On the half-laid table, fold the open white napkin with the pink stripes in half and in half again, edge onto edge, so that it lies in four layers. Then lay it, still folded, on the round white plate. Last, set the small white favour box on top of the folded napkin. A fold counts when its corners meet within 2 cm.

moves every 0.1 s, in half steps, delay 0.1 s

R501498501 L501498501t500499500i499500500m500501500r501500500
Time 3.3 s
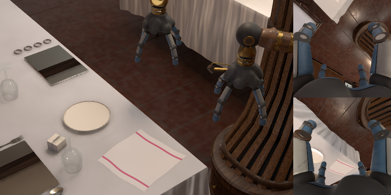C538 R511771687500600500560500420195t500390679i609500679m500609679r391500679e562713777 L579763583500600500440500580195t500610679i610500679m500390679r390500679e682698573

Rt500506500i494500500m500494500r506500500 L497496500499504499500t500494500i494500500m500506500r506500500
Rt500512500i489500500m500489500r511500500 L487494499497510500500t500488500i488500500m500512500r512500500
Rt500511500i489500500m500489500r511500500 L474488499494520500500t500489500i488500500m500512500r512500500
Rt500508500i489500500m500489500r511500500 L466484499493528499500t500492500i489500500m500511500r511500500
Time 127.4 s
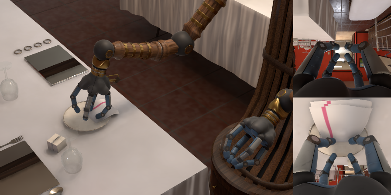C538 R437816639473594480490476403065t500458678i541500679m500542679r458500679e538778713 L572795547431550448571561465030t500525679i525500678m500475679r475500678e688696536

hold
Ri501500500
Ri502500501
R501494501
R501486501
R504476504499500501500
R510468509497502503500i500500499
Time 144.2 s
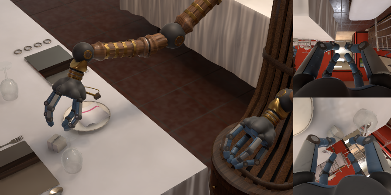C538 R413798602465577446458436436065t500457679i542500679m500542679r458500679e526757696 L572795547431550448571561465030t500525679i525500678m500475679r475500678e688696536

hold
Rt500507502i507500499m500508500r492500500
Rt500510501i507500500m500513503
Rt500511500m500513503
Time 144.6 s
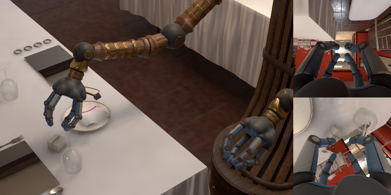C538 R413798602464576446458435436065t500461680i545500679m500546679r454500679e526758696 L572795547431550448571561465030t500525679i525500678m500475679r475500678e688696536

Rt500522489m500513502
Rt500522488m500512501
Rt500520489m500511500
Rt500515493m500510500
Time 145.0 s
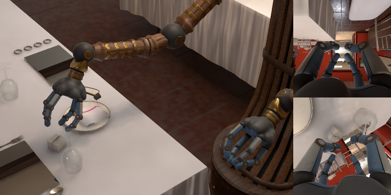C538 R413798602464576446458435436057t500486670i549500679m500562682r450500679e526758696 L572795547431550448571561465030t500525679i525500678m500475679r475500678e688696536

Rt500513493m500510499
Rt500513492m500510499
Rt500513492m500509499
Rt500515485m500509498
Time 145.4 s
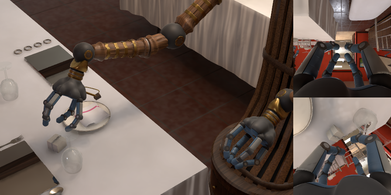C538 R413798602464576446458435436050t500504661i549500679m500574681r450500679e526758696 L572795547431550448571561465030t500525679i525500678m500475679r475500678e688696536

R500498503t500515486m500509498
Rt500514486m500507499
R500502503t500513485
R500506500t500512484m500502500
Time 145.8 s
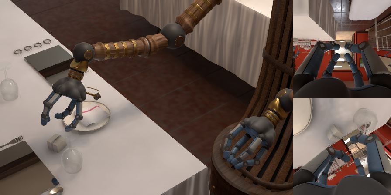C538 R413798602464576446458435436042t500522643i549500679m500583679r450500679e526758696 L572795547431550448571561465030t500525679i525500678m500475679r475500678e688696536

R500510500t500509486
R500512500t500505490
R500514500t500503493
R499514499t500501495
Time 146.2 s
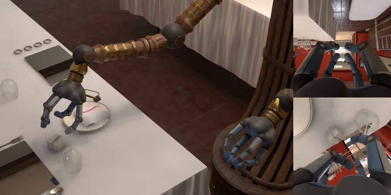C538 R413801602465576446458435436032t500533626i549500679m500584679r450500679e526757696 L572795547431550448571561465030t500525679i525500678m500475679r475500678e688696536

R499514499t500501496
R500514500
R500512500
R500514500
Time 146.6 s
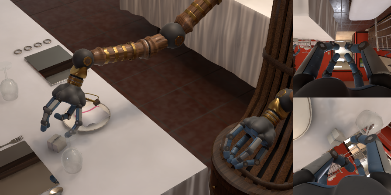C538 R412805601464576446458435436030t500534622i549500679m500584679r450500679e526757695 L572795547431550448571561465030t500525679i525500678m500475679r475500678e688696536

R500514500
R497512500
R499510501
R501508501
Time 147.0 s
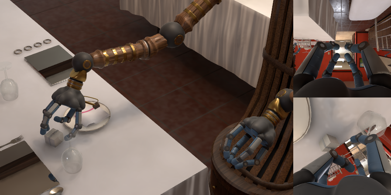C538 R412808600464576446458435436030t500534621i549500679m500584679r450500679e525756695 L572795547431550448571561465030t500525679i525500678m500475679r475500678e688696536

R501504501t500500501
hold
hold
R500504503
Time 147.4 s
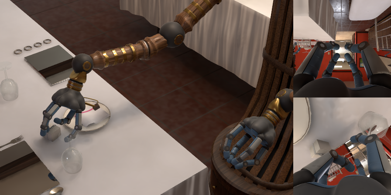C538 R412809600464576446458435436030t500534622i549500679m500584679r450500679e525755694 L572795547431550448571561465030t500525679i525500678m500475679r475500678e688696536

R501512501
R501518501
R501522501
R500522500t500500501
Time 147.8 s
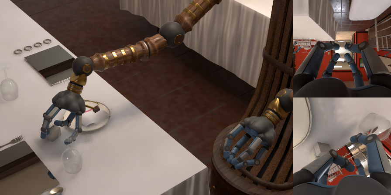C538 R412813600465576446458435436030t500535622i549500679m500584679r450500679e525755694 L572795547431550448571561465030t500525679i525500678m500475679r475500678e688696536

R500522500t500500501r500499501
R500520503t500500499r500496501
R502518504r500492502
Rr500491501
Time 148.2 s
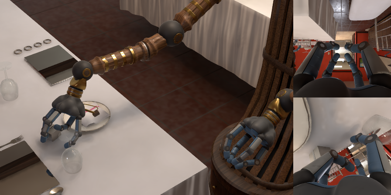C538 R411816599464576446459435436030t500535622i549500679m500584679r450504679e524753693 L572795547431550448571561465030t500525679i525500678m500475679r475500678e688696536

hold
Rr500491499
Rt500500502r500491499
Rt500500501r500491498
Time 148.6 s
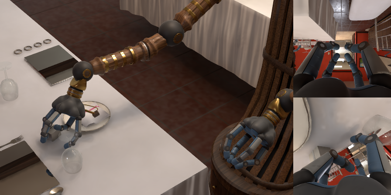C538 R411816599463576446459435436030t500534622i549500679m500584679r451504679e524753693 L572795547431550448571561465030t500525679i525500678m500475679r475500678e688697536

R506498505t500500499
R503484505t500500499r499491499
R502466504r498492500
R500452503499500501500r498497501
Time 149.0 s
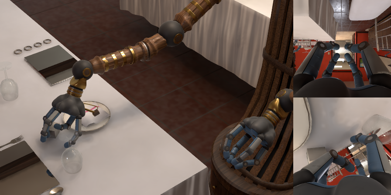C538 R411815599464576446458435436030t500535622i549500679m500584679r450496678e524754693 L572795548431550448571561465030t500525679i525500678m500475679r475500678e688697536

R499452507r500503502
R495456514t500500501r501506501
R489466528 L500498503
R484480542t500500499r501503500
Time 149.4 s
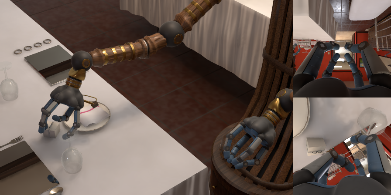C538 R410805601463576446459435436030t500534623i549500679m500584679r450498679e525755694 L572795547431550448571561465030t500525679i525500678m500475679r475500678e688696536

R482492551t500500499
R482500553499500499500
R483510549500500497500
R485518541500500497500
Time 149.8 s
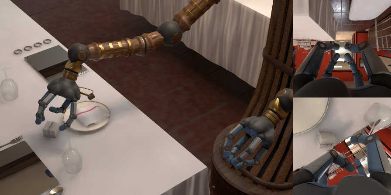C538 R406804611464576446459435436030t500535622i549500679m500584679r450500679e523756699 L572795548431550448571561465030t500525679i525500678m500475679r475500678e688696536

R492518525t500500502
R498516514t500500501
R500510506t500500499
hold
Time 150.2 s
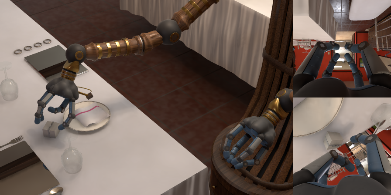C538 R404808616465576446458435436030t500535623i549500679m500584679r450500679e522757702 L572795548431550448571561465030t500525679i525500678m500475679r475500678e688696536

hold
hold
R500500508499492501500
R498504514496482502500t500500502
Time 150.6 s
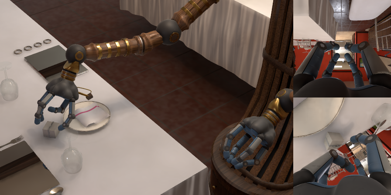C538 R404808616465576445459435436030t500535621i549500679m500584679r450500679e522757702 L572795548431550448571561465030t500525679i525500678m500475679r475500678e688696536

R494508519494474500500t500500501
R494512522493470502500
R497514516495476503500t500500499
R501520511499488501500
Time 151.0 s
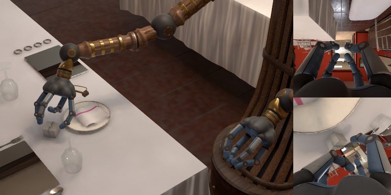C538 R403811619475573437473432432030t500535622i549500679m500584679r450500679e517751705 L572795548431550448571561465030t500525679i525500678m500475679r475500678e688696536

R502522507500496500500
R503524503
R503520503t500500502
R504514504500500500500t500500501
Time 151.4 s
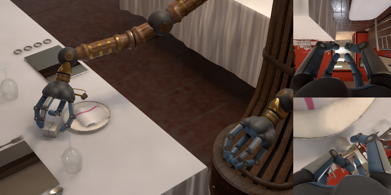C538 R402816619477573436476432431030t500535622i549500679m500584679r450500679e514747705 L572795548431550448571561465030t500525679i525500678m500475679r475500678e688697536

R504506504t500500499
hold
hold
hold
hold
